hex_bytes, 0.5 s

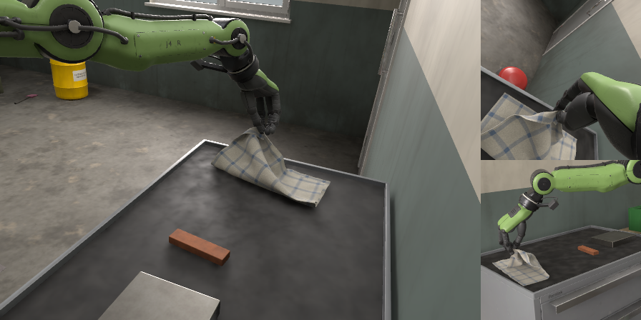R 71 299 742, 21 95 -23, 56 7 82, 0, tips 15 50 121, 23 58 127, 3 53 125, -12 47 122. Camera 391, 4 46 89, 100 -8 0

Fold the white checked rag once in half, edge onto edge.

7777EE7418047DB7ADFFF800800800800800800800800800800800800
